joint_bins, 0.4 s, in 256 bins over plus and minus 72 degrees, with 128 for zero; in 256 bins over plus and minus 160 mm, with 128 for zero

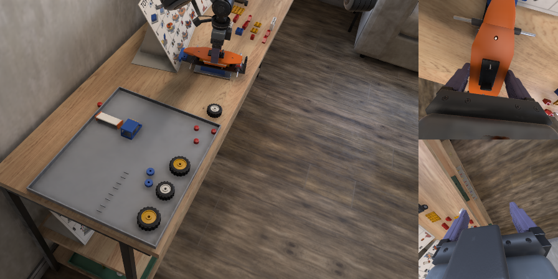R joints 2 8 34 99 18 -106 18, 359 -524 984, 0 0 -100, -94 -34 0, 94. L joints 39 23 -81 85 -67 -43 3, 339 85 843, -1 -1 -100, 70 -71 0, 77. Torso joints 614. Base. Camera -526 853 1679, 47 -44 -76, -58 -81 11

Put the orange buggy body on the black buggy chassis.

128 128 128 128 128 128 128 255 128 128 128 127 129 127 127 180 128 128 128 128
